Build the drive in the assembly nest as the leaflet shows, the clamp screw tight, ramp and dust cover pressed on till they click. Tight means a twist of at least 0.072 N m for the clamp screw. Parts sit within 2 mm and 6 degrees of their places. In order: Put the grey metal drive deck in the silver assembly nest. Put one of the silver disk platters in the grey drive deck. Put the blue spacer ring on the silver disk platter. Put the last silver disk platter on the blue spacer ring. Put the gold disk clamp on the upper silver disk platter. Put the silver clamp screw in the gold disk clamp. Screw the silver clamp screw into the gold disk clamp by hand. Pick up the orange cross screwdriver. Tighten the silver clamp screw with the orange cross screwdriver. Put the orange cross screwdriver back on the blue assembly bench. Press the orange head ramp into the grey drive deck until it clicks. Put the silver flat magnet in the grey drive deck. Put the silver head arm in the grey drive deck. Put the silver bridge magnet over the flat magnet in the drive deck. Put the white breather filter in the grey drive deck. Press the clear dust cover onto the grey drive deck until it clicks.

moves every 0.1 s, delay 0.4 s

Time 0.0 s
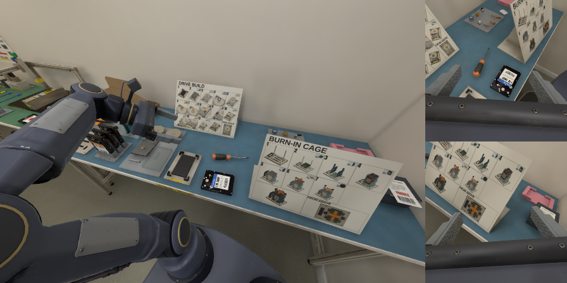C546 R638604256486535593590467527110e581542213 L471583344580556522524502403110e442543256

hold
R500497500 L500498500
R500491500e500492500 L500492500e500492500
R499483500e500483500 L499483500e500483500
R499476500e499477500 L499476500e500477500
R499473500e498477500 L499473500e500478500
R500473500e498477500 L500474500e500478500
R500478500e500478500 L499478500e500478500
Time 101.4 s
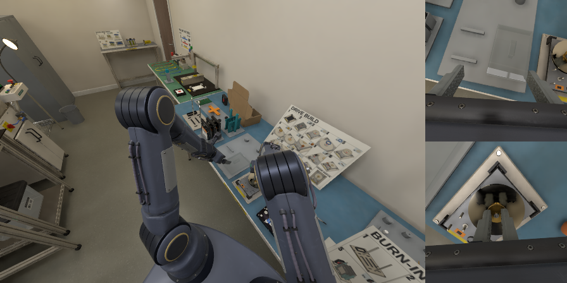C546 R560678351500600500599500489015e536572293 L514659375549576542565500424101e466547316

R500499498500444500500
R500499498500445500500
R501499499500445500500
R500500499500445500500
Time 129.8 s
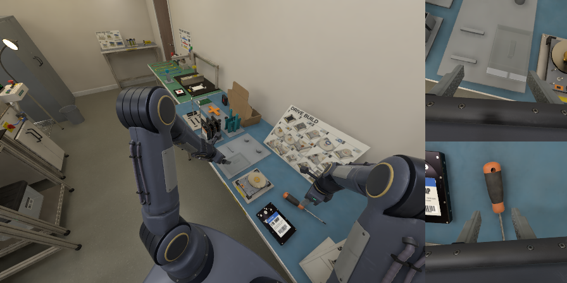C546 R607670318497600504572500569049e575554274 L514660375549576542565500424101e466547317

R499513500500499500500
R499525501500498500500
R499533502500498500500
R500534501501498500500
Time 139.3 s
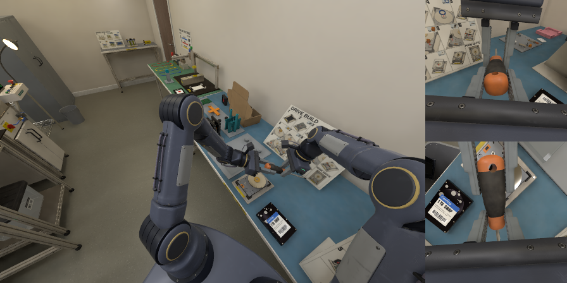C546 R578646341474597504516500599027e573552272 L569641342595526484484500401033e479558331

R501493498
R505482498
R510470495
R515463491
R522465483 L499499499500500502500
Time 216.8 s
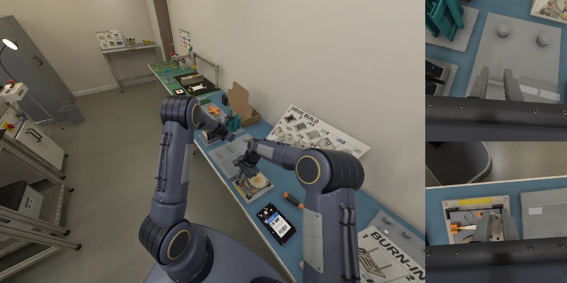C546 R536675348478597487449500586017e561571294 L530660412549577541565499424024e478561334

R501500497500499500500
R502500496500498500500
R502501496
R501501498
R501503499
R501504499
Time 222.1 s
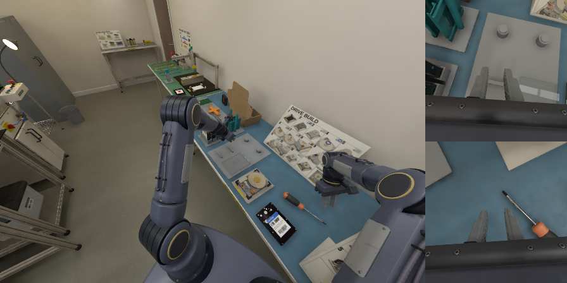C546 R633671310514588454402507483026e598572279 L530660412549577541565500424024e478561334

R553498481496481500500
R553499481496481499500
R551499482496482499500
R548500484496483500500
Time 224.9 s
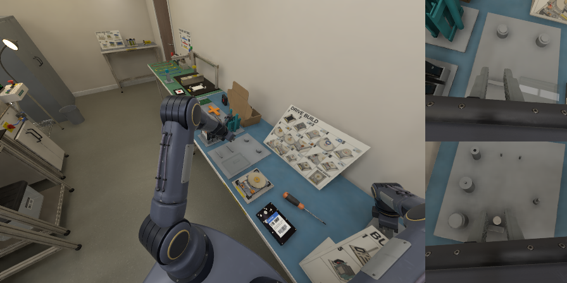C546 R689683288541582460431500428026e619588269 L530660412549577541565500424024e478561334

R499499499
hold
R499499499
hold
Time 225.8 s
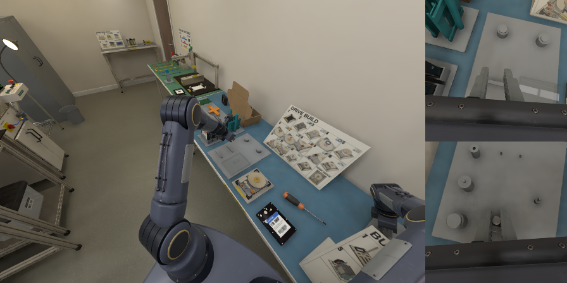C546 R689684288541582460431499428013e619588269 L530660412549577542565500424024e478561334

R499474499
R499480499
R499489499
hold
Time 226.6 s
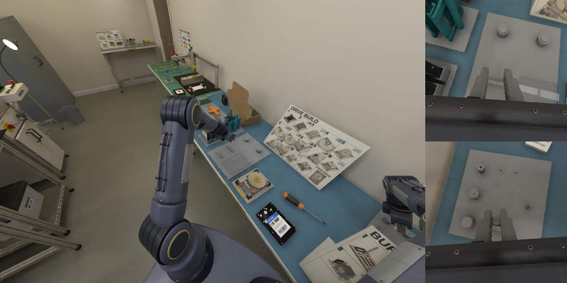C546 R689669288541582460431500428013e617580265 L530660412549577542565500424024e478561334

R463499525500485500500
R458499527500483500500
R453499529500482500500
R452499529500482500500
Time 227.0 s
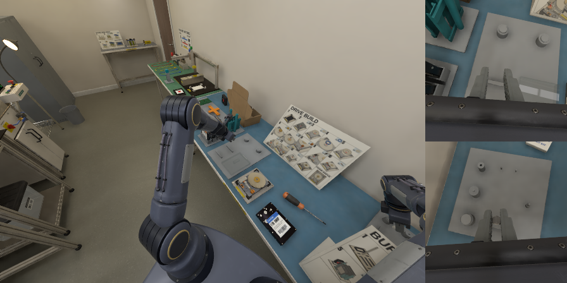C546 R686669290543582462433500425013e616579266 L530660412549577542565500424024e478561335

R451499528500481501500
R451500527500481501500
R450500526500480500500
R449500524500481500500e483490504
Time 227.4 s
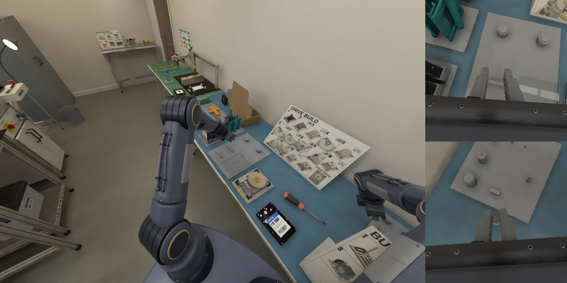C546 R672669300550581471450500413013e608571268 L530660412549577541565500424024e478561334

R448499523500481500500
R449499522500481501500
R447500521500480500500
R448500520500481500500
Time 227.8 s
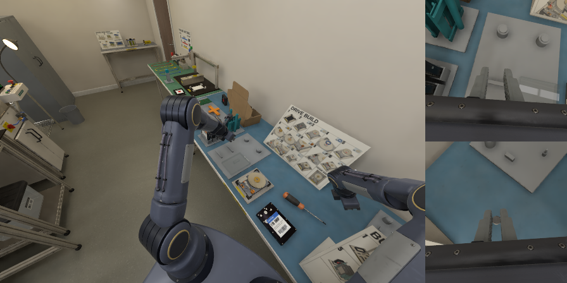C546 R649669313557582488479500402013e599564270 L530660412549577541565500424024e478561334

R446500519500481500500
R446499517500481501500
R445500516500480501500
R446500515500481500500
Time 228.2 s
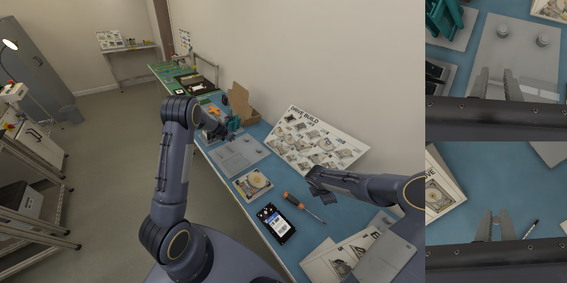C546 R628669322558582503506499400013e592560271 L530659412549577541565500424024e478561334

R445500513500481500500
R444500511500481500500
R444499510500481501500
R444499509500481500500
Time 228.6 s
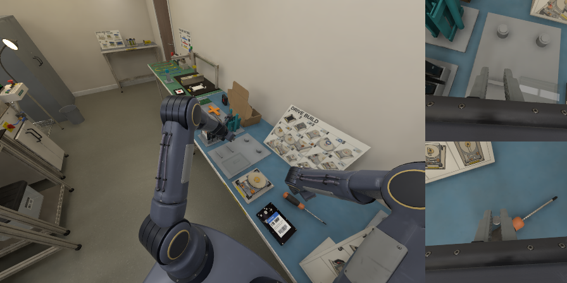C546 R606669330554582519533499406012e584557273 L530659412549577541565500424024e478561334

R443500508500480500500
R443500506500481500500
R443500505500481501500
R442501503500481501500e484503508
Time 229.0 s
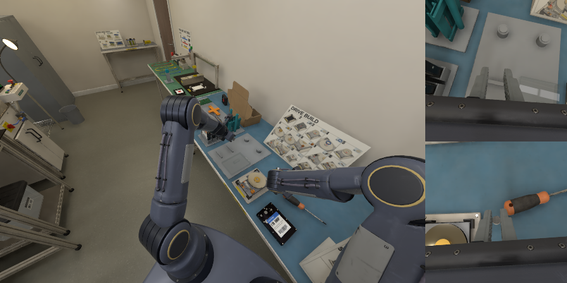C546 R584669335547582532557499418012e576556276 L530659412549577541565500424024e478561334

R445505502500482500500
R453511501500485500500
R471517501500490501500
R487520500
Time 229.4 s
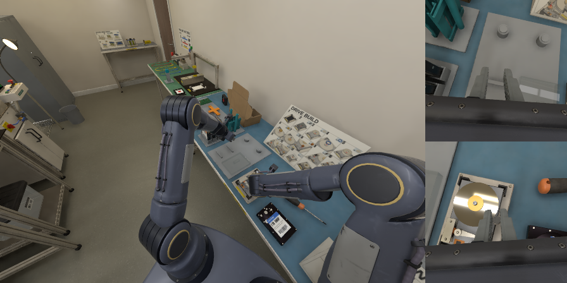C546 R560669338537582544577499437012e568556279 L530659412549577541565500424024e478561334

R498514499
hold
hold
hold
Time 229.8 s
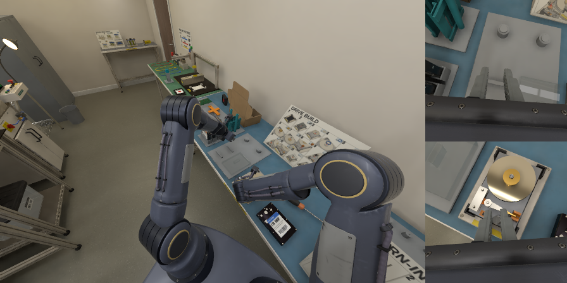C546 R544675339528582550588499452012e561559284 L530660412549577541565499424024e479561334

hold
hold
R501499498
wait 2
R501500499
hold
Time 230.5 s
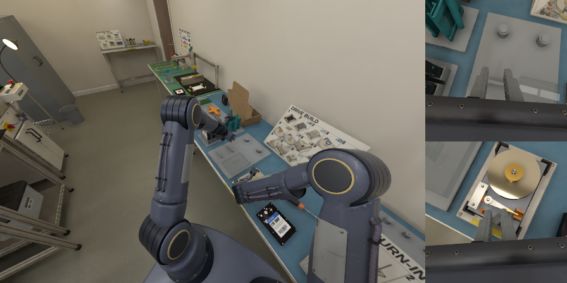C546 R543677338528582550588500452012e560562286 L530660412549577541565499424024e479561334

hold
R504499500501499500500
R506500501
R505501501
R502501500
R500502499
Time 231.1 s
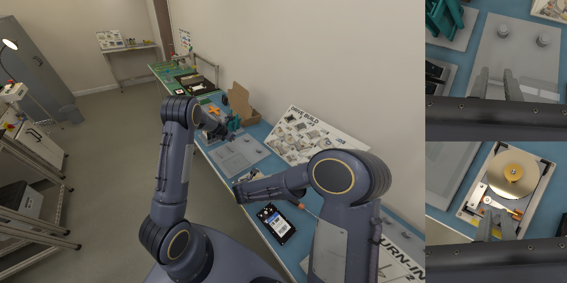C546 R544677338528582550588500452012e560562286 L530660412549577541565500424024e479561334

R500503499
R500502499
hold
hold
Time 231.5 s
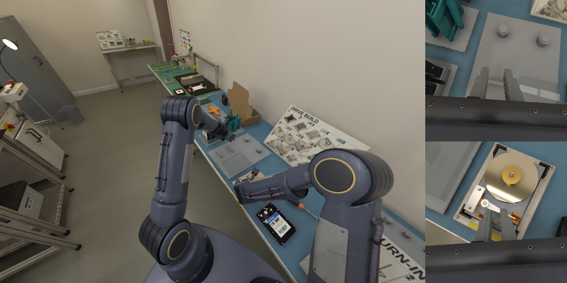C546 R545678339527582550588500453012e561562286 L530660412549577541565500424024e478561334

R500499499
R500497499
hold
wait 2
R500499499500499500500
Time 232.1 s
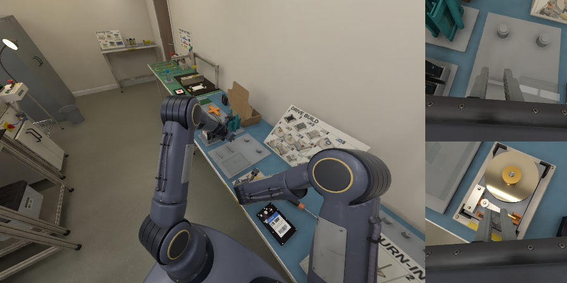C546 R545678339527582551588500453013e561562287 L530660412549577541565500424024e479561334

hold
R500500498
R500501498
R500502499
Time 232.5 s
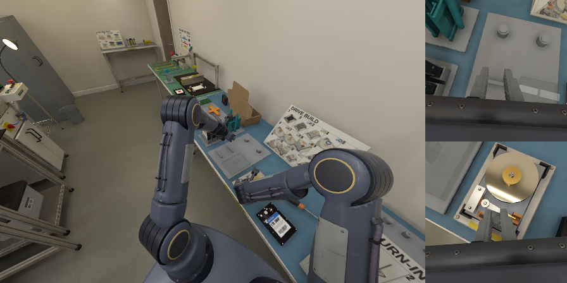C546 R545678339527582550588500453013e561562286 L530660412549577541565500424024e479561334

R500502499
hold
hold
R501500499
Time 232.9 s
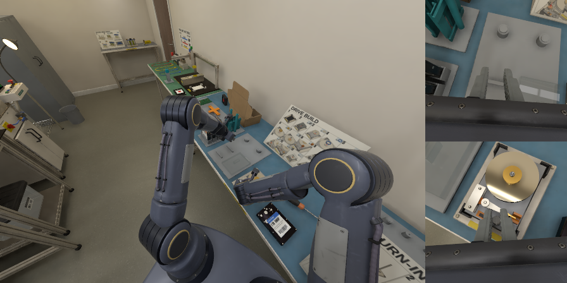C546 R545678339527582551589500453013e561562286 L530660412549577541565500424024e478561334

hold
R501500499
R501501499
R500502499
R500502498
hold
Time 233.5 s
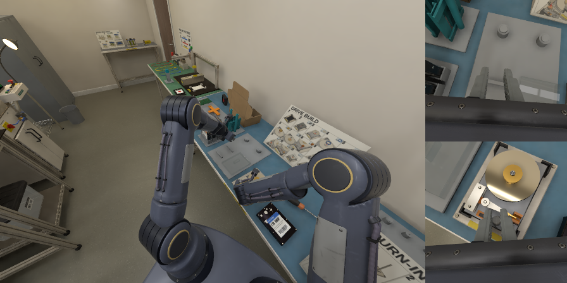C546 R545679339527582551589500454013e561562287 L530660412549577541565499424024e479561334

hold
R500501498500500500514
R500501499500500500508
hold
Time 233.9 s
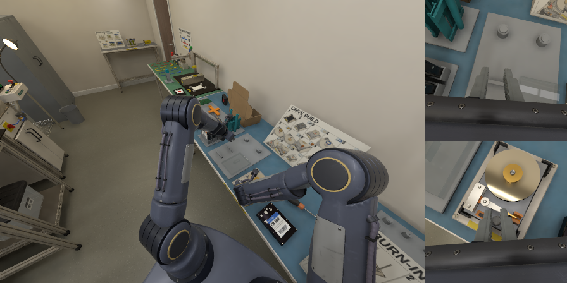C546 R545679339527582551588500453012e561563287 L530660412549577541565500424024e479561334

hold
hold
hold
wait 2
R500493499 L500499485500501501506
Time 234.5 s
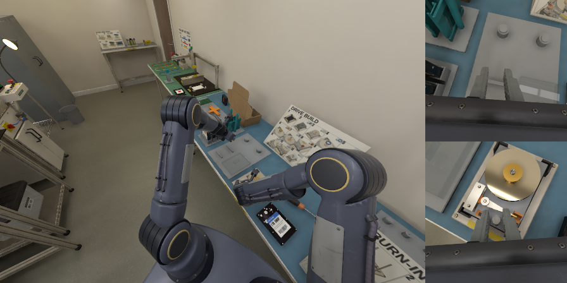C546 R545680339527582551588500453020e560563288 L530660412549577541565499424024e479561334

R501486499 L499499469499503502500
R505477498 L498498454499505503500
R512473497 L498499446498506503500
R528477497501500499500 L498500444497506503500
R543482497 L498500445497506503500
R552487497501500499500 L499500457498505503500
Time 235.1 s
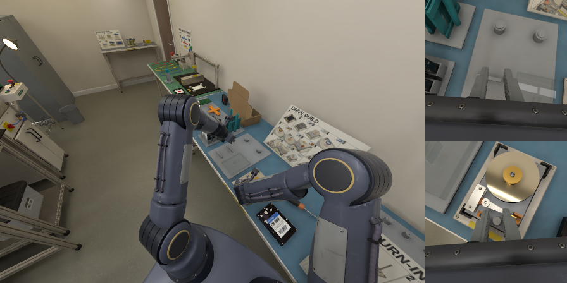C546 R545677339527582551588500453020e561561286 L530660406549577540564500423029e477559332

R555486497502500499500 L500500467499504502500
R553487497 L499500483499502501500
R553487497502500500500
R554487496502500499500
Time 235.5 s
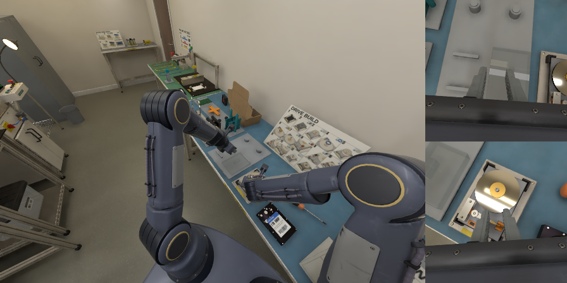C546 R555668338528581551589499454020e568555277 L529660385549581534557500418030e472552324

R554487496
R553486497501500499500
R554486497502500499500
R554487496
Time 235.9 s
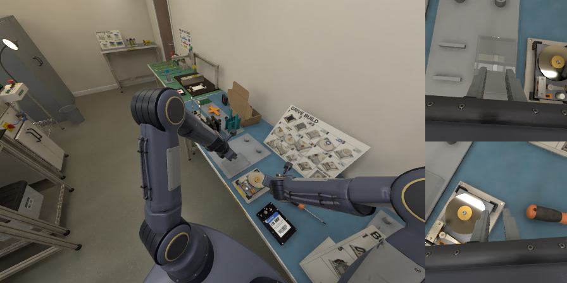C546 R577663338528580553589500454020e580551267 L529660377548582531554500416030e470550321

R552488496502501499500
R551487497
R548488497501500499500e504500494
R538489498e509502494
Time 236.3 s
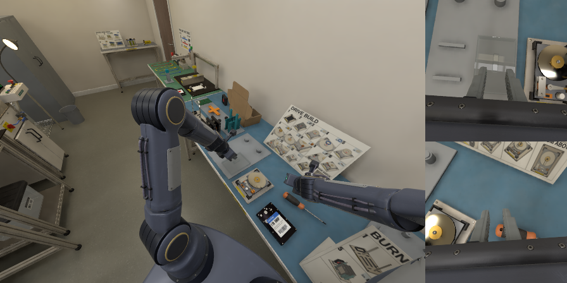C546 R599658337529578555589500454020e586549257 L529660377548582531554500416030e470550321

R529492498501500499500e514504492
R515495499
hold
R499498499
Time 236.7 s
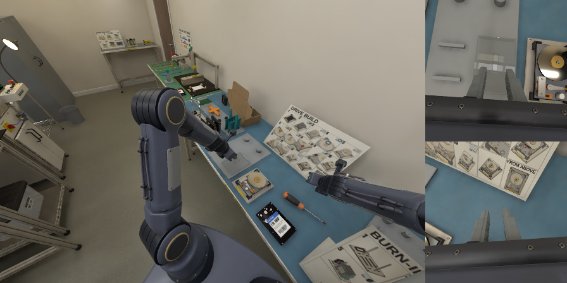C546 R620653336530577556589500453020e589549253 L529660377548582531554500416030e470550321

hold
hold
hold
R499500500 L500499499
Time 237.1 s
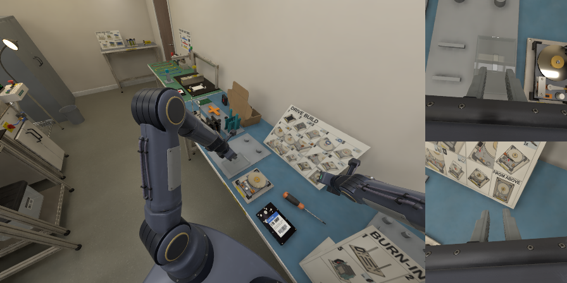C546 R628652335530577557589500453020e593550250 L529660377548582531554500416030e470550321

R498500500 L501499499
hold
R499500499
hold
hold
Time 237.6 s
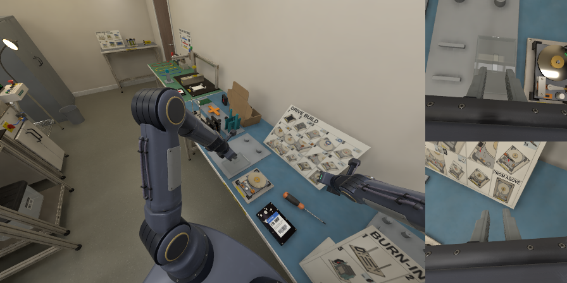C546 R628651335530577557589499453020e593550250 L529660377548582531554500416030e470550321

L504508503
L510518506
L515527510
L517531512
L513528509
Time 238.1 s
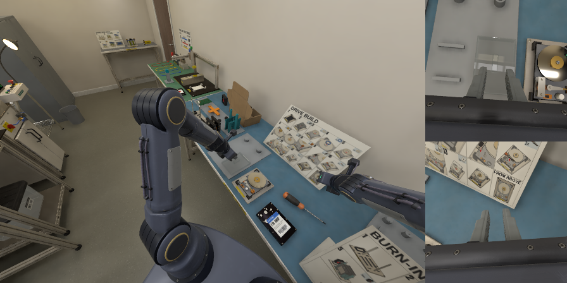C546 R627652335530577557589499453020e592550251 L529660377548582531554500416030e470550321

L508525505
L503518502
L500513500
L499507499
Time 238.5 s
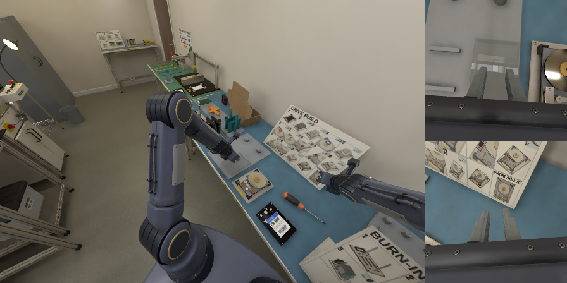C546 R627652335530577557589499453020e592550251 L535670380548582531554500416030e473557331

hold
hold
L500499499500501500470
hold
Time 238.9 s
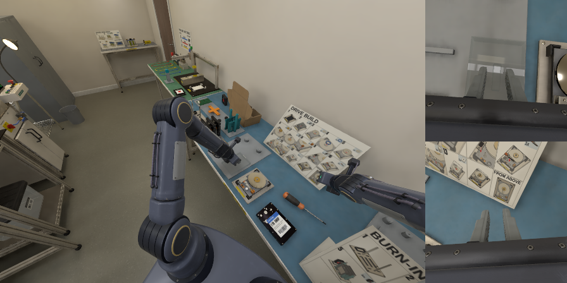C546 R627652335530577557589499453020e592550250 L537678382548582531554500416030e470566340

hold
hold
hold
hold
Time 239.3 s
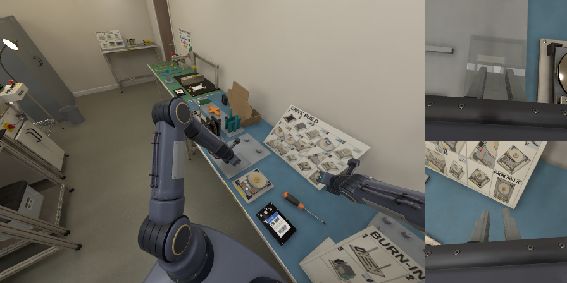C546 R627652335530577557589499453020e592550251 L537679382548582531554500416030e469567341

L499498499
L499490499
L500480499
L501472499
L500470499
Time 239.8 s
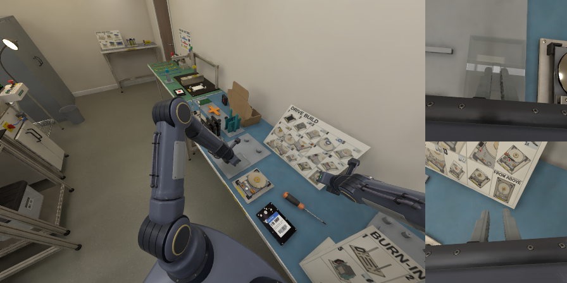C546 R627652335530577557589499453020e592550251 L537679382548582530553500415013e470567341

L499474499
L499481499
L500490499
hold
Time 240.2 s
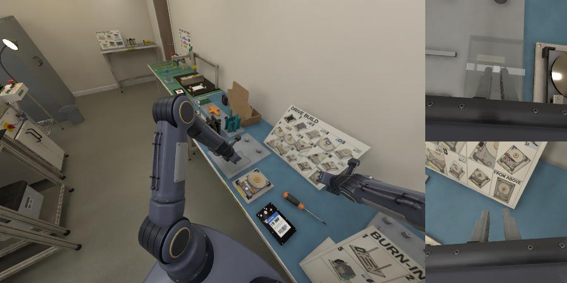C546 R627652335530577557588499453020e592550251 L537672382549582530553500415013e474560334

hold
hold
L505499489
L512499477
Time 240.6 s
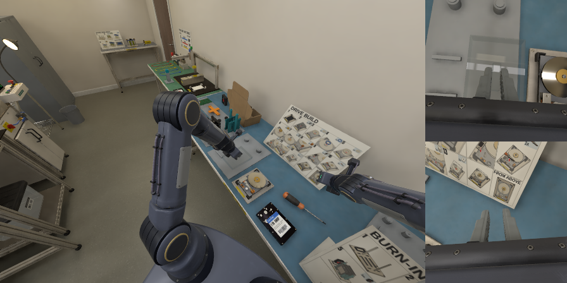C546 R627652335530577557589499453020e592550251 L537664382548582530553500415013e478554326

L519498464501501500500
L523499458
L526499454500501500500
L525499454
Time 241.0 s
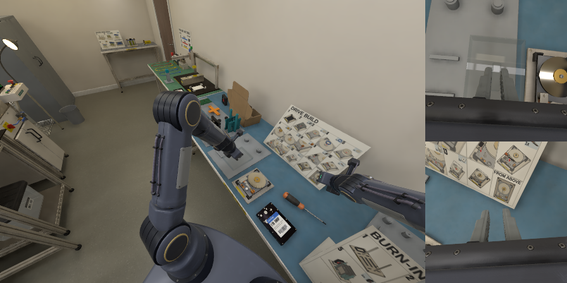C546 R627652335530577557589499453020e592550250 L538664379549582530553500415013e478554326

L525500455500502500500
L522503460
L514510473e511507507
L507514485e507512515
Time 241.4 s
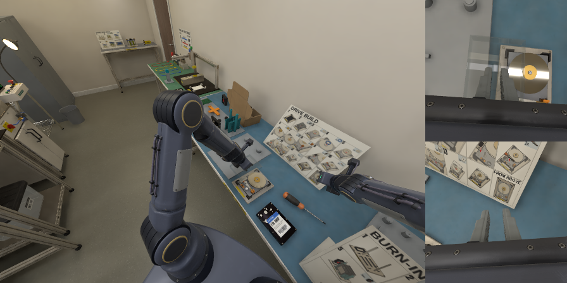C546 R627652335530577557589499453020e592550251 L548664363549582530553500415013e480552323

L502511494e502510514
hold
hold
hold
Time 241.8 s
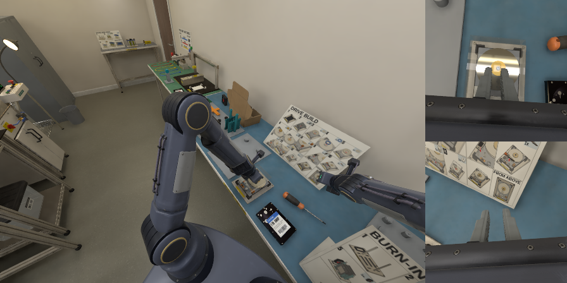C546 R627652335530577557589500453020e592550251 L556667349549582530551501414013e484553322

hold
L499500500
L499501500
L499502500
L500503500
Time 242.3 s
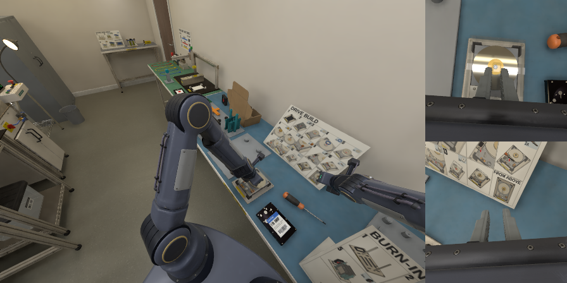C546 R627652335530577557589499453020e592550251 L556669348549582530551500414013e485555326

L500504499
L499503499
hold
hold
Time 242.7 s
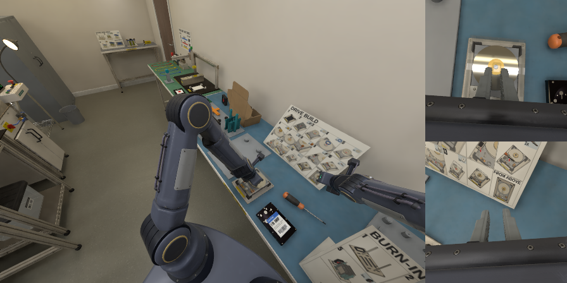C546 R627652335530577557589499453020e592550251 L556669349549582530551500414013e485556326

hold
L499502499
L499505500
L499507500
L499507500
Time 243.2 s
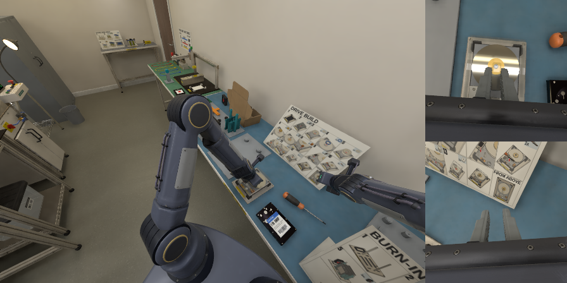C546 R627652335530577557589499453020e592550251 L556671348549582530551500414013e485557328

L500506499
L499506499
L499506499
L499507499
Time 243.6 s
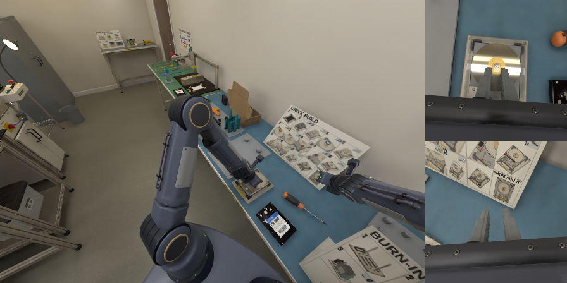C546 R627652335530577557589499453020e592550251 L556673349549582530551500414013e485559330

L499506499
hold
hold
hold
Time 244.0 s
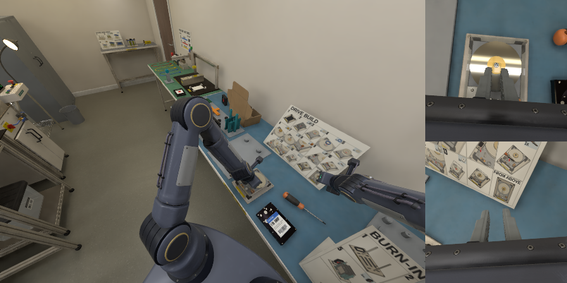C546 R627652335530577557589499453020e592550251 L556675349549582530551500414013e485561333

L499501499
L499496499
L499495499
hold
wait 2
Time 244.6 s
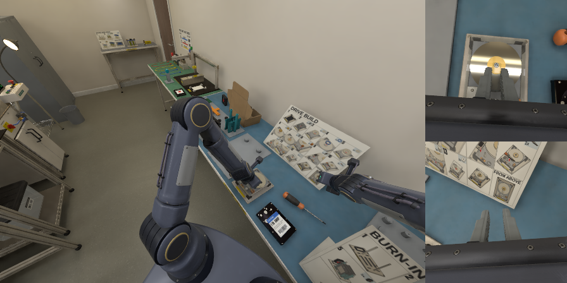C546 R627652336530577557589499453020e592550251 L556675349550582530551500414013e485561333

hold
L499502499
L499505499
L499505499
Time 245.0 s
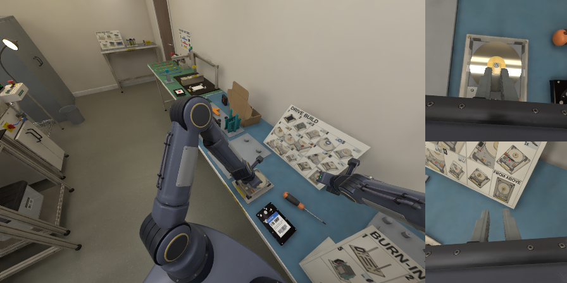C546 R627652335530577557589499453020e592550251 L556674348549582530551500414013e485560332

L499503499
L499502499
L499500499
hold
hold
